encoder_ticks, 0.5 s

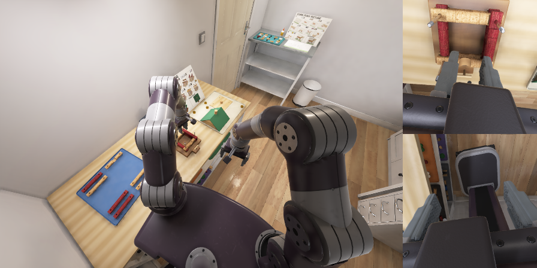R joints -38 24 16 109 0 31 38, 349 33 250, 0 0 -100, 0 -100 0, 94. L joints 26 38 32 78 0 31 49, 452 382 157, 1 1 -100, 96 -27 0, 33. Torso joints 874. Base. Head 26 55. Camera 8 33 889, 52 26 -82, 44 -90 0
1619,2323,2235,3284,2048,2398,2477,94,2346,2484,2414,2930,2044,2405,2601,33,874,0,0,2048,2347,2670

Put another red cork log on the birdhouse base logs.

1620,2323,2235,3284,2047,2397,2476,94,2528,2395,2477,3048,2012,2305,2266,28,874,0,0,2048,2347,2670
